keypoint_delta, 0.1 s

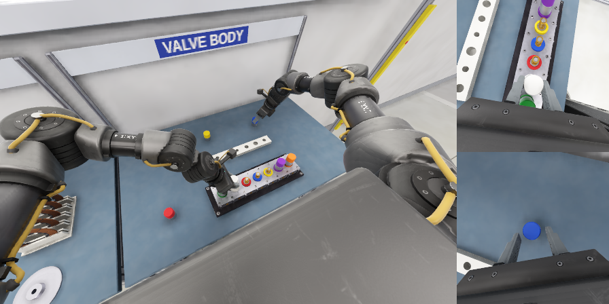R 169 594 692, -33 91 23, 57 1 82, 51. L 19 535 263, 47 85 22, 43 0 -90, 35. Base. Camera 652, 0 80 60, 100 0 0

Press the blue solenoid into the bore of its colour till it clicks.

R493515504500501500500500500 L496506498503495513512495495 B500500500
